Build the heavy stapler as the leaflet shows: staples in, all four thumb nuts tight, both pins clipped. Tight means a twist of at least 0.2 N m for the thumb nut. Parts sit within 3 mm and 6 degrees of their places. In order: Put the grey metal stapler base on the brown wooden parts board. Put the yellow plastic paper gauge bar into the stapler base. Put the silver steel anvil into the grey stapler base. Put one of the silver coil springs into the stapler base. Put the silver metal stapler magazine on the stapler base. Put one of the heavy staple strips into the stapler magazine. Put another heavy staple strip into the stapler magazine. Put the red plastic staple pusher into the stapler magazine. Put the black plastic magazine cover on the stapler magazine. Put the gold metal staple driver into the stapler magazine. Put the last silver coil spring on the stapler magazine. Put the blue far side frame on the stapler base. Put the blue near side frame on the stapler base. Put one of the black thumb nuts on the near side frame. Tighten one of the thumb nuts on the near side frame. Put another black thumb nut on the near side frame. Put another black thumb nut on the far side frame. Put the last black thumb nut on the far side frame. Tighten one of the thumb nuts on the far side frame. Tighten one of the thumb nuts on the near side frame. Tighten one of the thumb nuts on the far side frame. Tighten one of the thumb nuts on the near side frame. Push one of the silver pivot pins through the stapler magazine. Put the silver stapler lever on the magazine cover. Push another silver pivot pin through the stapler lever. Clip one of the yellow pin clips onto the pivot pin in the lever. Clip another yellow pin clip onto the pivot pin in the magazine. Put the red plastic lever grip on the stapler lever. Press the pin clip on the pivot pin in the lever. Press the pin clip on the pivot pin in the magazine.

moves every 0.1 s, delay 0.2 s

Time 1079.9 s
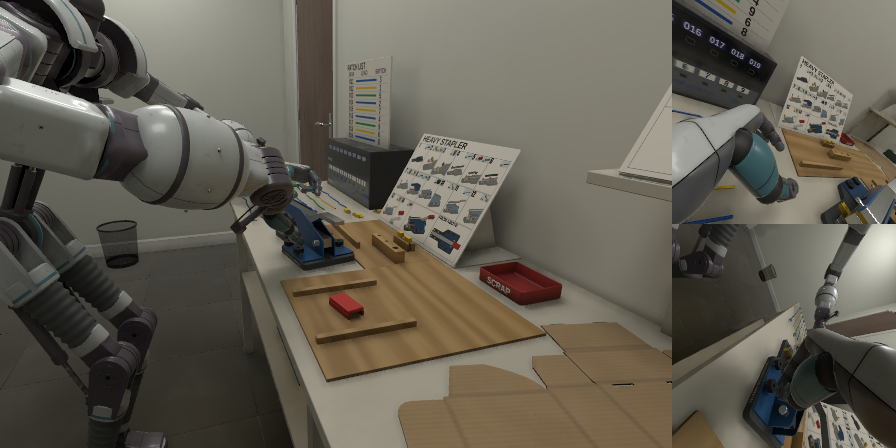C517 R481578483548579538449490585000t522550653i525564654m509556579e403498361 L480573581527544415405500469034t521480653i521405654m509445593e355515686

R508500504
R507500504
R505500503
R504500502
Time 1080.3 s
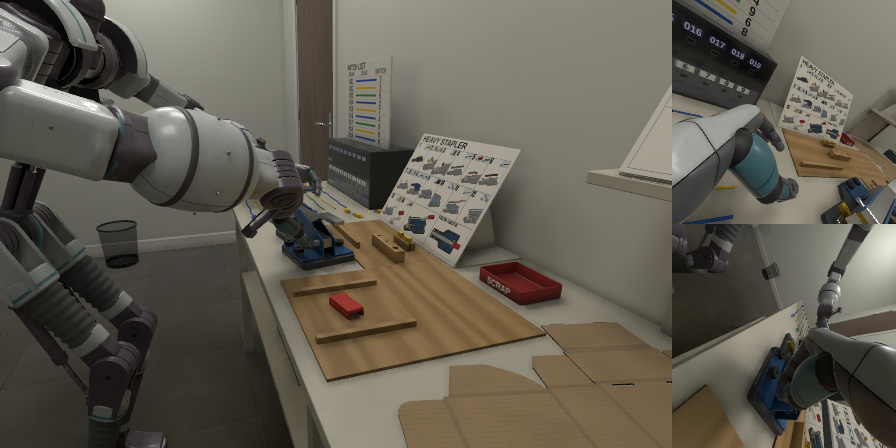C517 R486579482549579537448492585000t522550653i525564654m509556579e406498362 L480573581528544415405500469034t521480653i521405654m509445593e355515686

hold
R502500502
R503500502
R503500502
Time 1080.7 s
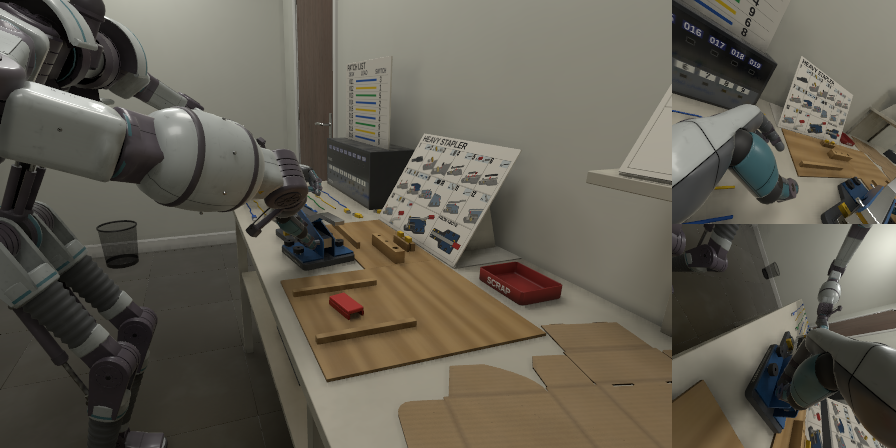C517 R488579482549579537448492585000t522550653i525564654m509556579e407499363 L480573581528544415405500469034t521480653i521405654m509445593e355515686

R503500502
R503500502
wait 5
L501501501
hold
hold
hold
hold
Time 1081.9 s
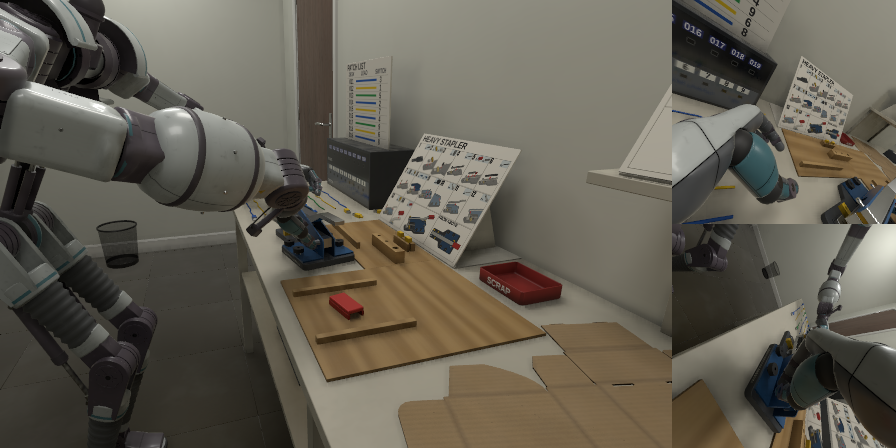C517 R488579482549579537448492585000t523550653i525565654m509556579e407499363 L480573581528544415405500469034t521480653i521405654m509445593e355515686

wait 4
R501500501
R499499500
R496498498
R492495496500501500500
R490486495498505502500t501513496 L500500500
R489479496496508503500
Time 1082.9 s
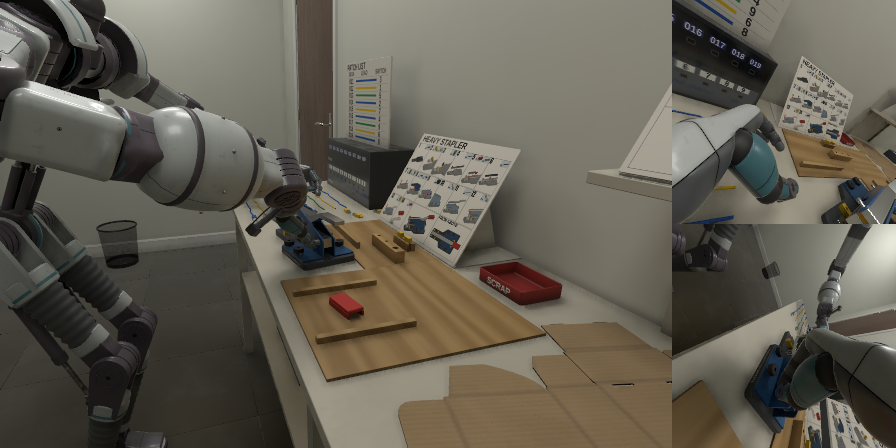C517 R487579482549579537448492585000t522550653i525565654m509556579e406499363 L480573581528544415405500469034t521480653i521405654m509445593e355515686

R493482498497507502500
hold
hold
hold
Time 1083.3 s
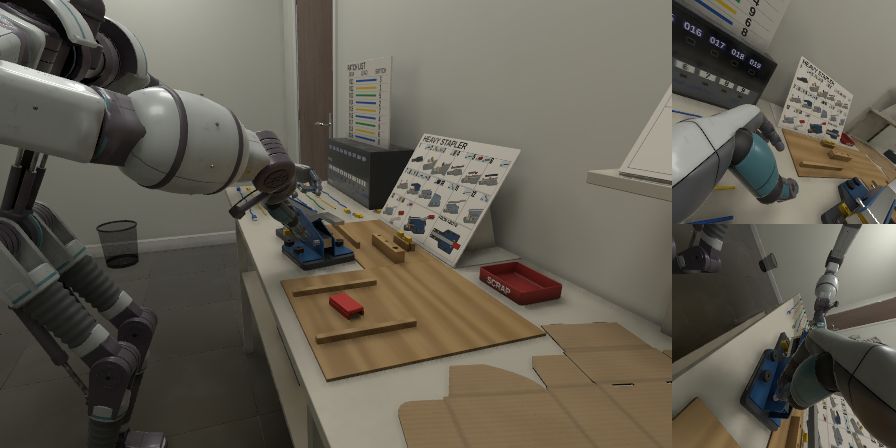C517 R484572480550581530456494589000t521550653i525565654m509556579e402494360 L480573581528544415405500469034t521480653i521405654m509445593e355515686

hold
hold
R496486500497506503500
R494473499494512505500t501507497i501494497m500499503
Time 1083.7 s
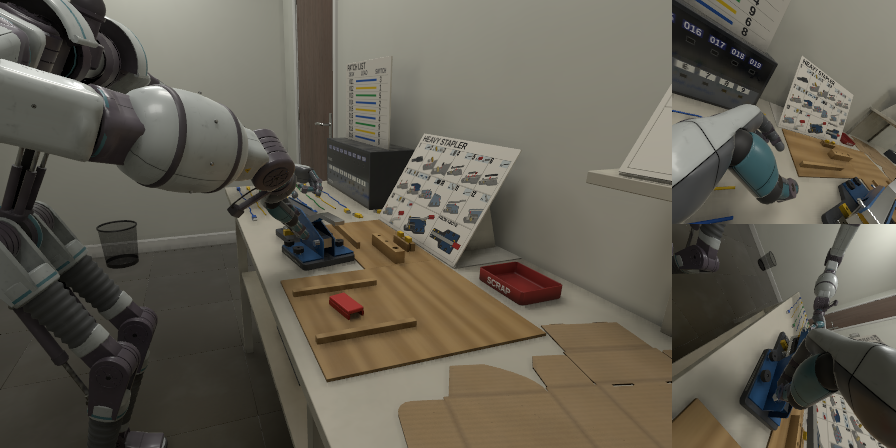C517 R484572480550581530456494590000t521550653i525565654m509556579e402494360 L480573581528544415405500469034t521480653i521405654m509445593e355515686

R497466501493515506500t500496500i499505500m500500507
R501472503495515506500t500488500i498513500m500499513
R509478506498516507500t500488501i498513501
R514484508500517507500e514496506
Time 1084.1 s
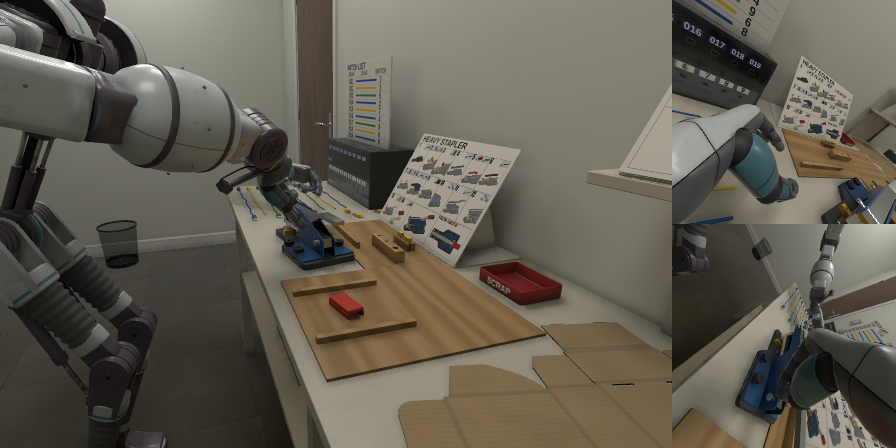C517 R482564479549585518469498595000t521550652i525566654m509555582e401490359 L480573581528544415405500469034t521480653i521405654m509445593e355515686

R516487511500517507500
R517488511500517506500t500498500m500500501
R517489511501517506500
R518490510501517506500
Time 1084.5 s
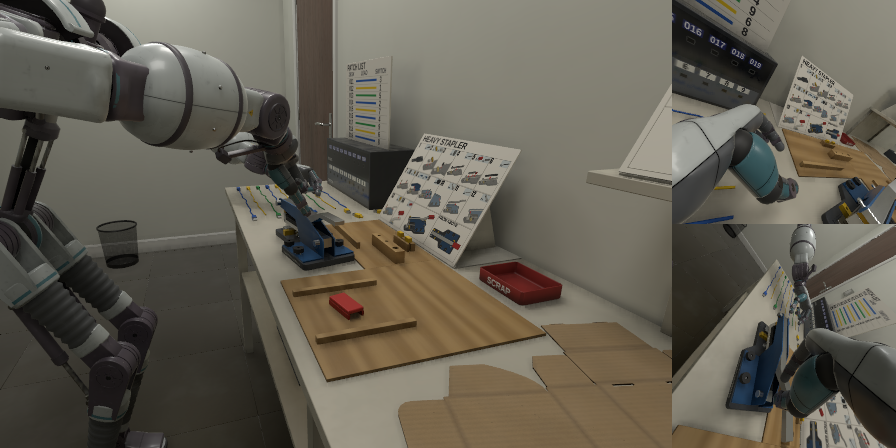C517 R486557482543590506491498600008t521538653i523578655m509555592e407488361 L480574581528544415405500469034t521480653i521405654m509445593e355515686

R518490510501517506500
R519489511500517506500
R518489511500517506500
R518490511500517506500
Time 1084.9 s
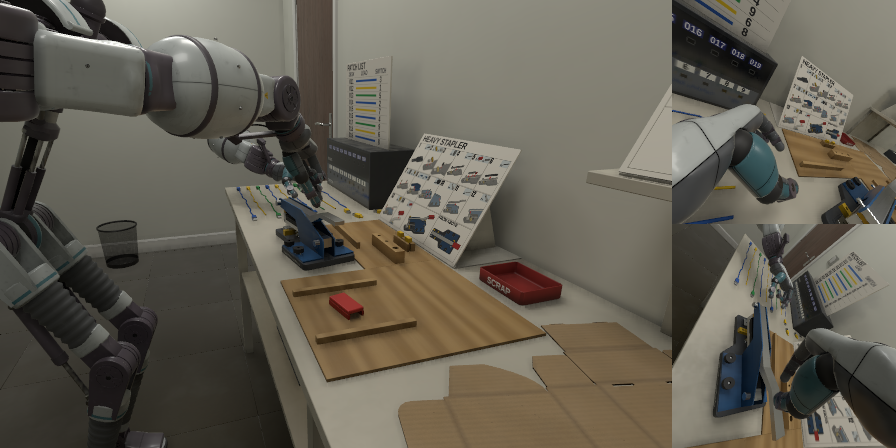C517 R493553486535594498516497599009t521537653i523579655m509555593e414489365 L480573581528544415405500469034t521480653i521405654m509445593e355515686

R520492510501517506500
R522495512501516506500
R525500515502516505500e524503520
R527506517503517504500
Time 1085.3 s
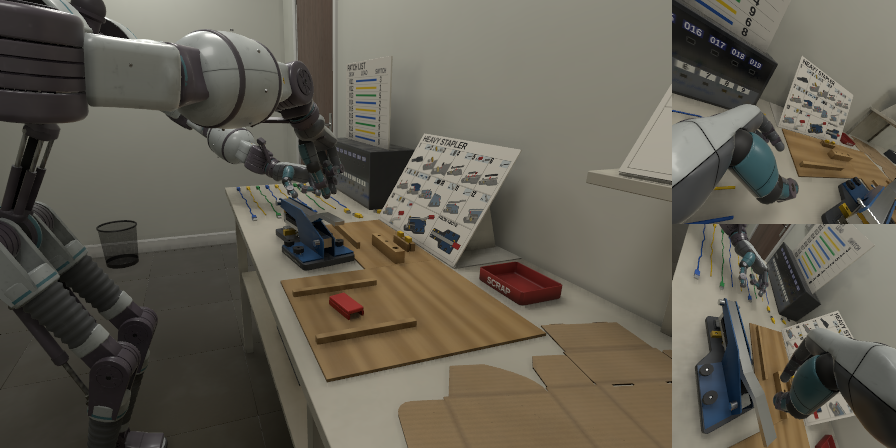C517 R501549490524597491539499592009t521537653i523579655m509555593e423491371 L480573581528544415405500469034t521480653i521405654m509445593e355515686

R529509518504517503500
R530513517504517503500
R531513518504517503500
R531513518504517503500e522511525
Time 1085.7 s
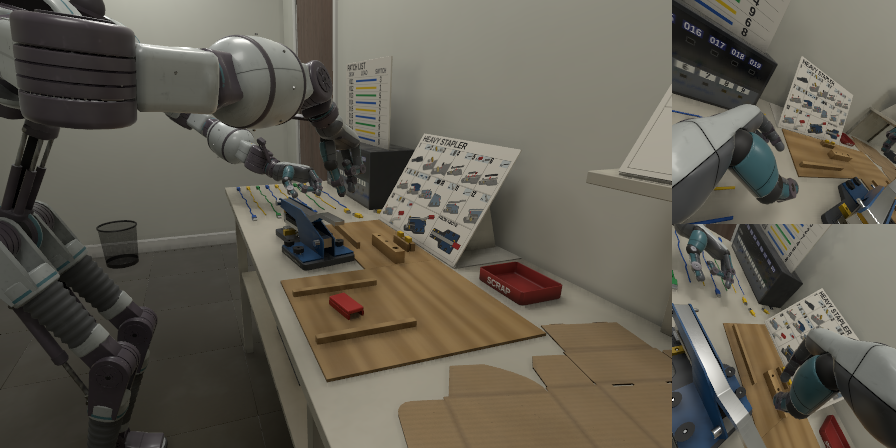C517 R511551496515598491559499580009t521537653i523579655m509555593e433493380 L480573581528544415405500469034t521480653i521405654m509445593e355515686

R531514518504517503500
R531514518504517503500
R531514518504517503500
R531514517504516503500
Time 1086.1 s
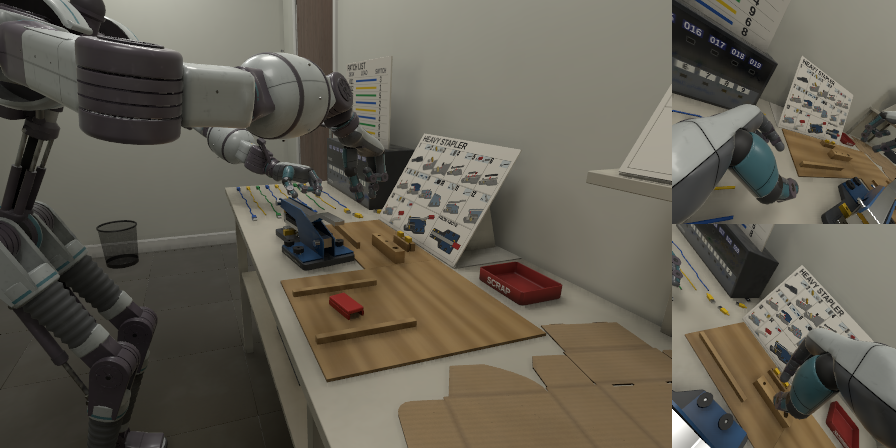C517 R524556503507600494577498564009t521537653i523579655m509555593e442498390 L480573581528544415405500469034t521480653i521405654m509445593e355515686

R529517515504516503500e516510527
R526518514503514502500
R519518510502510501500
R512517507500505500500
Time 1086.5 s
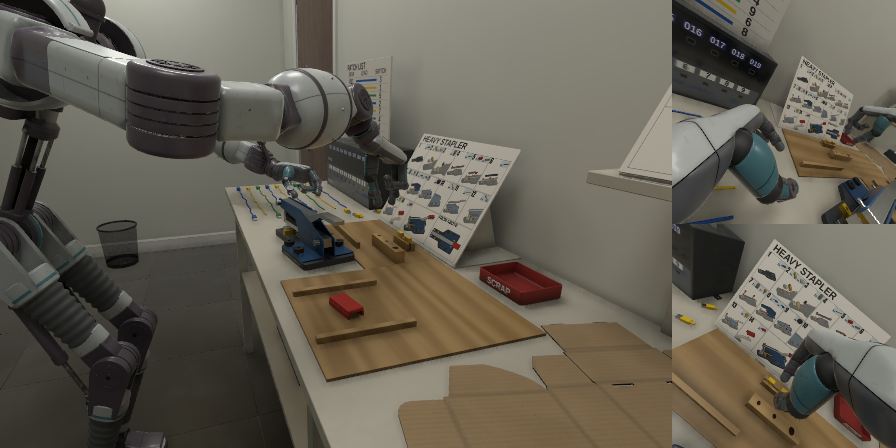C517 R536562510500600499590500544009t521537653i523579655m509555593e450503402 L480573581528544415405500469034t521480653i521405654m509445593e355515686

R508515504500503499500
R507514503
R508516502500502499500
R508516503500502499500
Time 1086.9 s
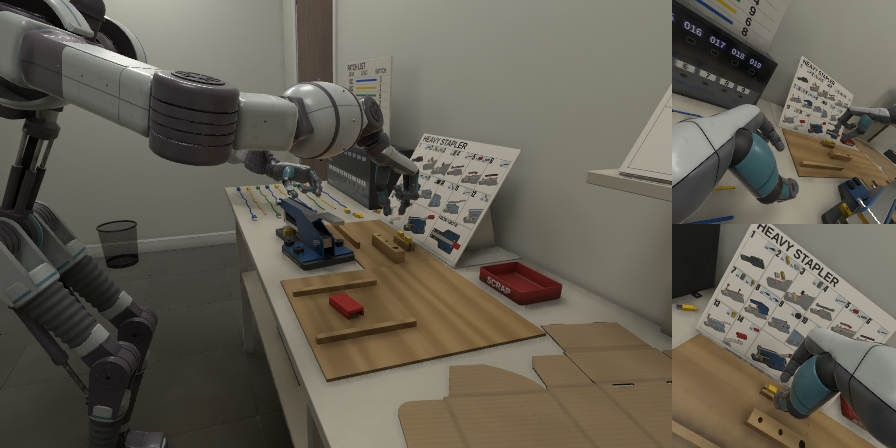C517 R542568514499600500594501535009t521537653i523579655m509555593e453507408 L480573581528544415405500469034t521480653i521405654m509445593e355515686

R507516503500502500500
R506514502500502500500
R505511502
R503507502500501499500
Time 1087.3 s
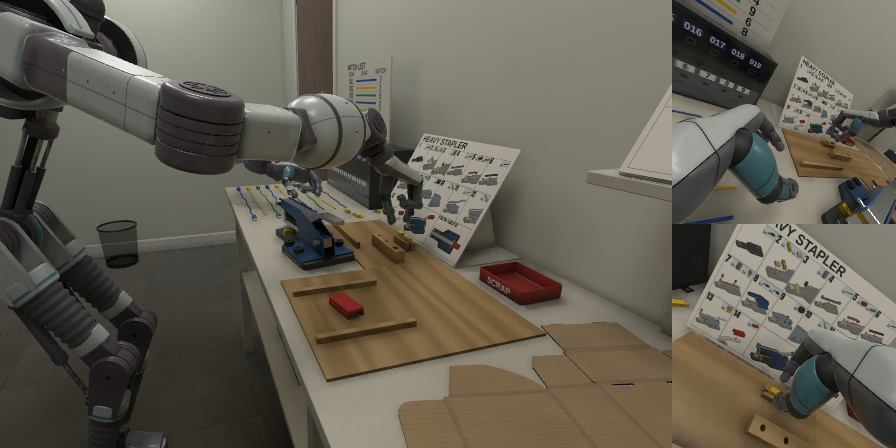C517 R545575515499600501595501532009t521537653i523579655m509555593e454510411 L480573581528544415405500469034t521480653i521405654m509445593e355515686

hold
hold
hold
hold
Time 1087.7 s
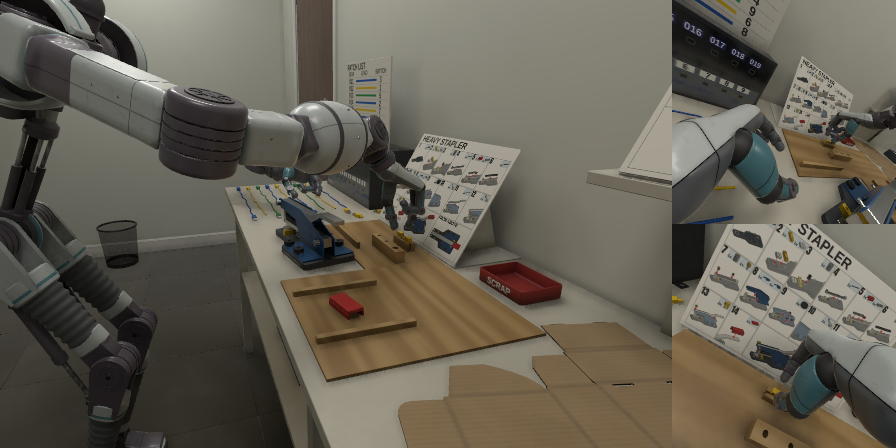C517 R547578515500600501595500530009t521537653i523579655m509555593e454512413 L480573581528544415405500469034t521480653i521405654m509445593e355515686

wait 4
R500501500
R500503499
R499505499e501498500
R499506499
R499505500
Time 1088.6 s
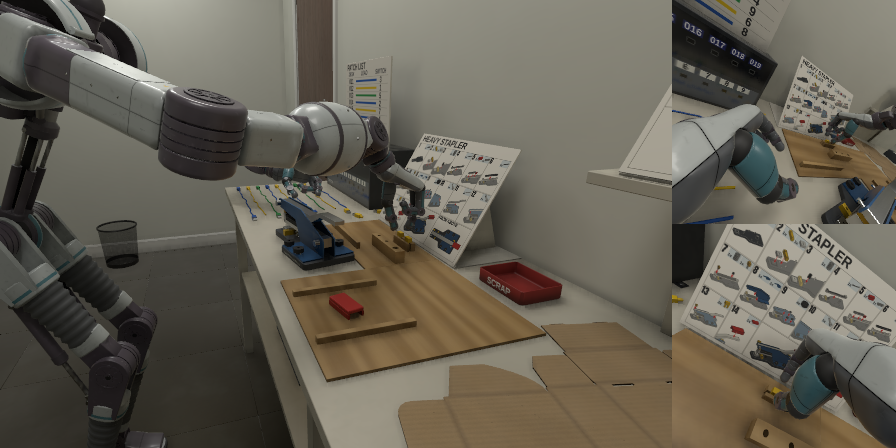C517 R547579515500600501595500530009t521537653i523579655m509555593e454512413 L480573581528544415405500469034t521480653i521405654m509445593e355515686

R499506499
R499505499
R499505499
R500504500
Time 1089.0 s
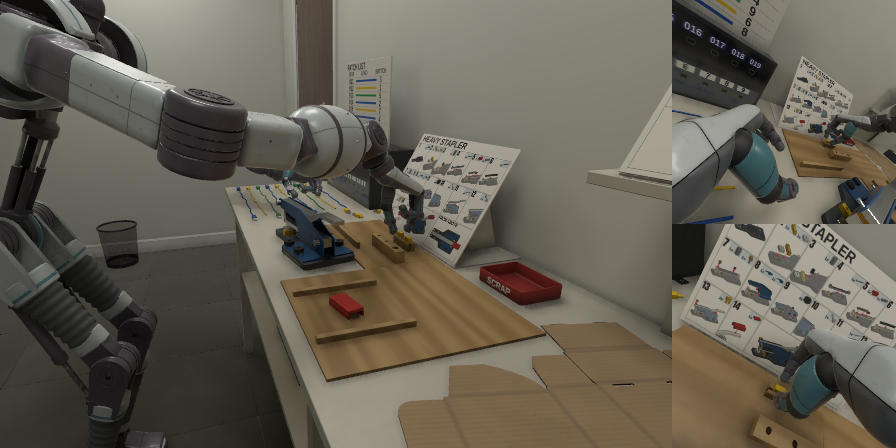C517 R546581515500600501595500530009t521537653i523579655m509555593e454512413 L480573581528544415405500469034t521480653i521405654m509445593e355515686

R500504500
R500503500
R500503500
R500502501
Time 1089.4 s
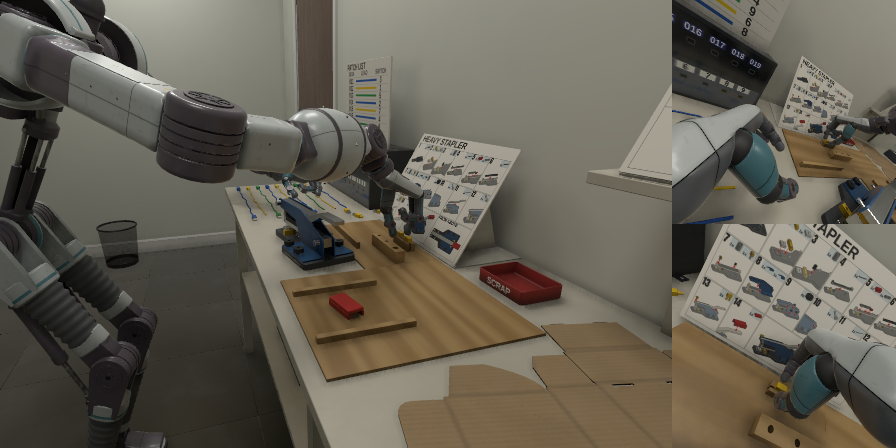C517 R546583515500600501595500530009t521537653i523579655m509555593e454513413 L480573581528544415405500469034t521480653i521405654m509445593e355515686

hold
hold
hold
hold
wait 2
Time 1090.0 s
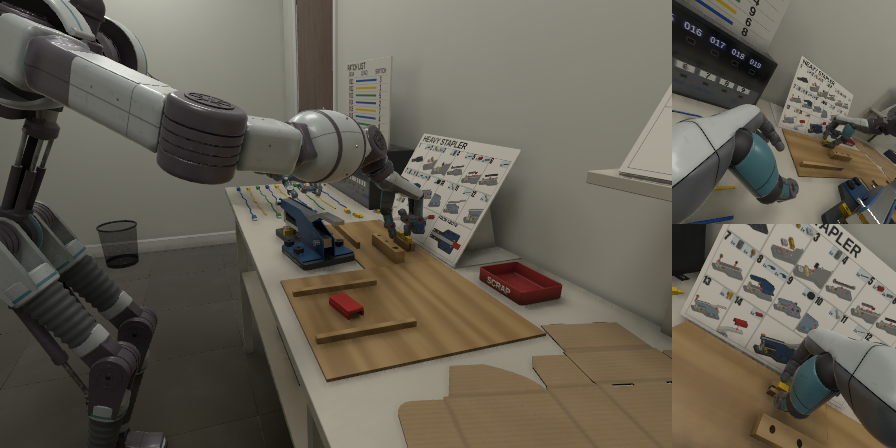C517 R546583515500600501595500530009t521537653i523579655m509555593e454514413 L480573581528544415405500469034t521480653i521405654m509445593e355515686

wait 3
Rt500501500i500498500
Rt500505499i501495499m500500499
Rt500501500i500498500m499500500
Rt500501500
Rm500500501
hold
hold
Rt500503500i501496500
Rt500505500i501494500
Ri501494500
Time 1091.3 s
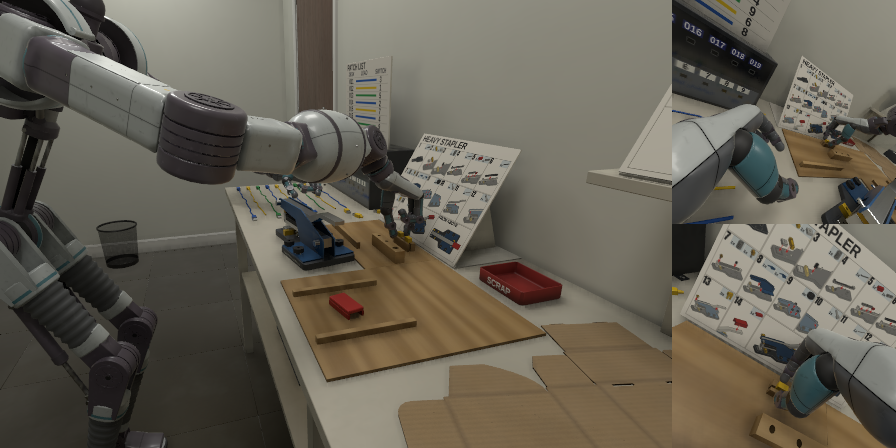C517 R546583515500600501595500530006t521539653i523577655m509555593e454514413 L480573581528544415405500469034t521480653i521405654m509445593e355515686

Rt500504500i500499499
R499500500t500504500
Rt500504500
Rt500501500i500498500
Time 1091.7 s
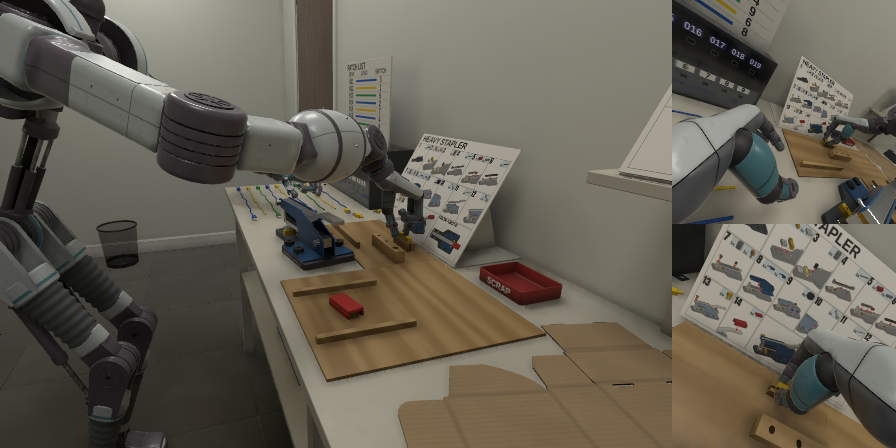C517 R546583515500600501595500530000t521543653i524573656m509555593e454514413 L480573581528544415405500469034t521480653i521405654m509445593e355515686

Rt501503499i501494499m500500498
Rt500505498i501491498m500499496
hold
Rt500507498m500500496
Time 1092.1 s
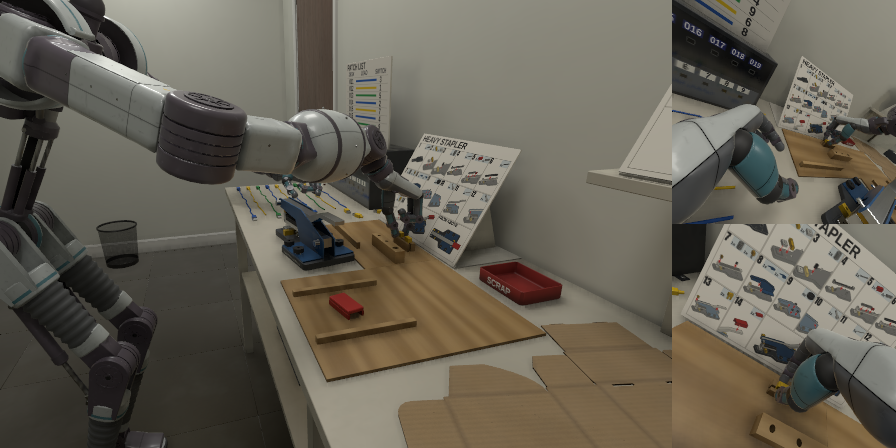C517 R546583515500600501595500530000t521545653i524573655m509555593e454514413 L480573581528544415405500469034t521480653i521405654m509445593e355515686

Rm500500496
R500500500m500500496
R500499500m500500496
R500498500
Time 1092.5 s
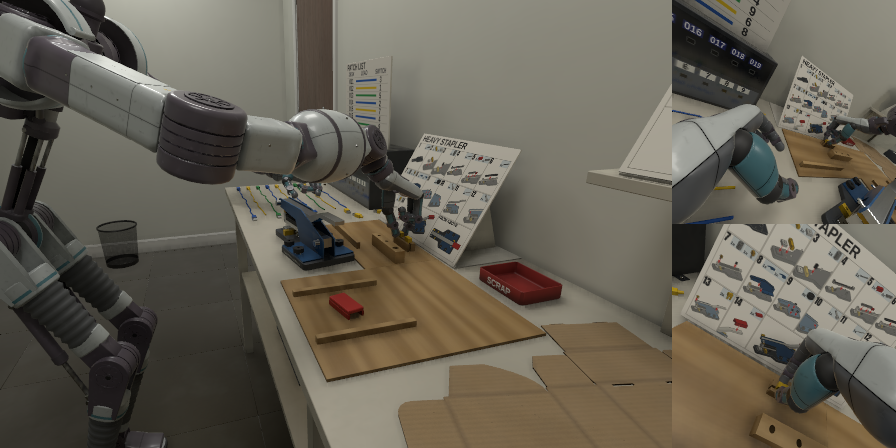C517 R546583515500600501595500530000t521546653i524572655m509554588e454514413 L480573581528544415405500469034t521480653i521405654m509445593e355515686

R500496500t501506498m500500496
R500494500
R500494500m500500496
R500494500
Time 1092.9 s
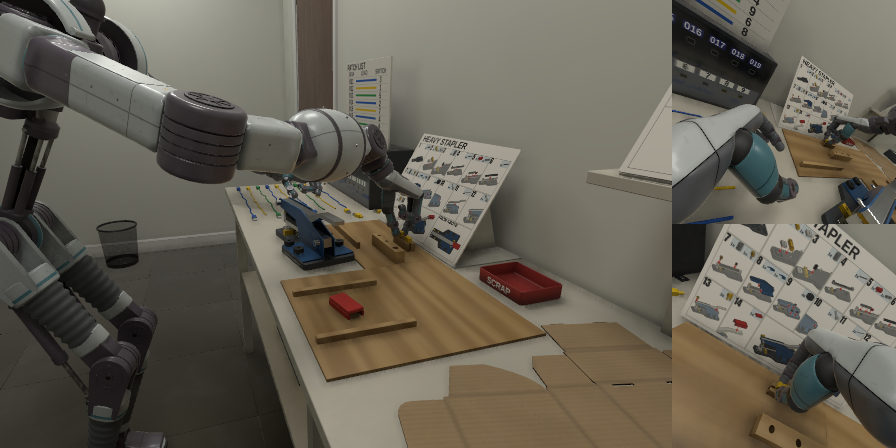C517 R546582515500600501595500530000t521546653i524572655m509554583e454513413 L480573581528544415405500469034t521480653i521405654m509445593e355515686

R500494500
R500493500m500502498
R500494500
R500493499
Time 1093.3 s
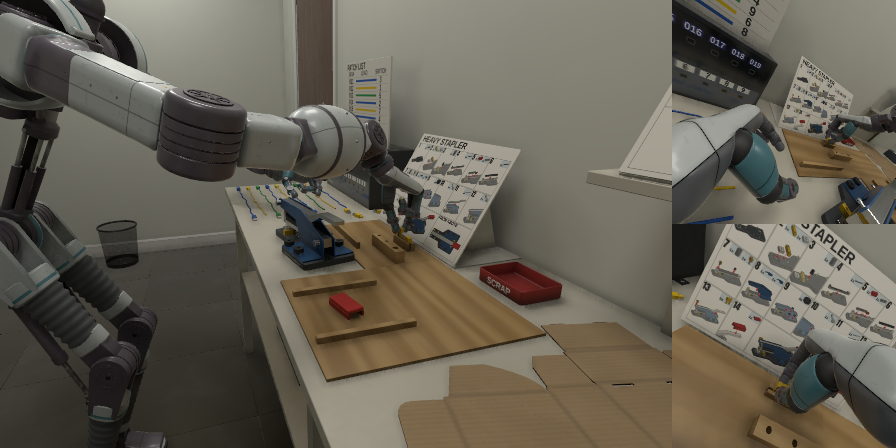C517 R546580515500600501595500530000t521546653i524572655m509554580e454512413 L480573581528544415405500469034t521480653i521405654m509445593e355515686

R500491499
R500489499
R500490500
R500492500
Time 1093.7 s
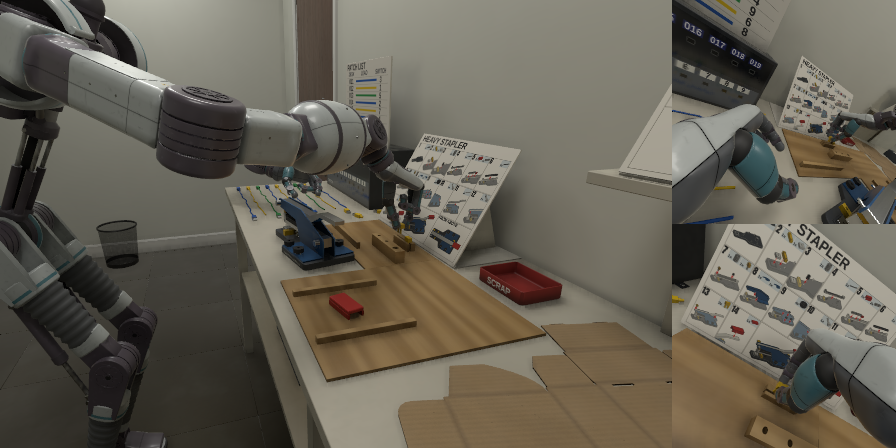C517 R546577514500600501595500530000t521546653i524572655m509556578e454511412 L480573581528544415405500469034t521480653i521405654m509445593e355515686

R500495501
hold
R501499500
hold
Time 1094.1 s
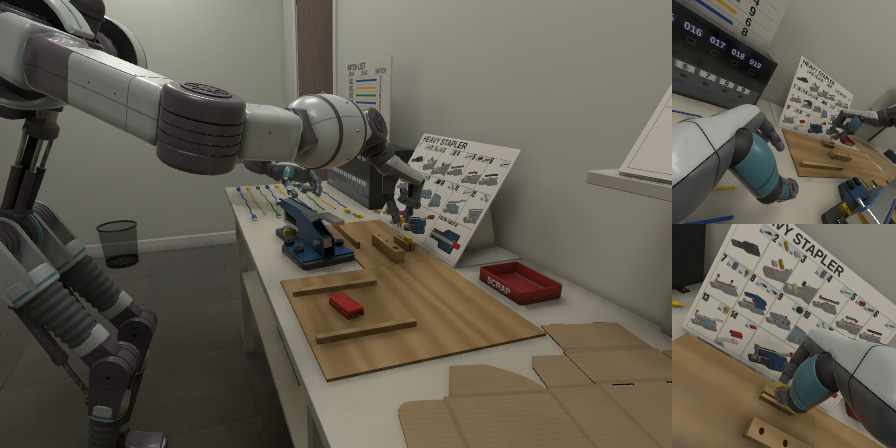C517 R546573515500600501595500530000t521546653i524572655m509556578e454510412 L480573581528544415405500469034t521480653i521405654m509445593e355515686

hold
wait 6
R497496499
R493490499e500492494
R487478496
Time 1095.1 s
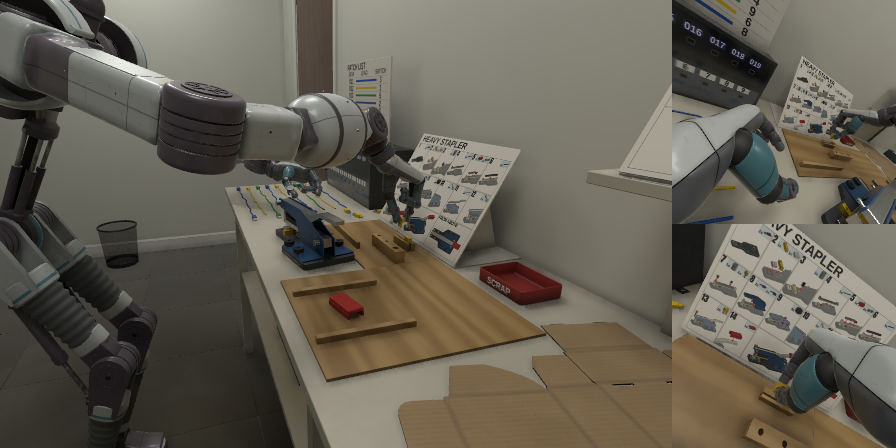C517 R546573515500600501595500530000t521546653i524572655m509556578e454510412 L480573581528544415405500469034t521480653i521405654m509445593e355515686

R481471495
R475471501
R470478509500499501500
R466486516500498501500
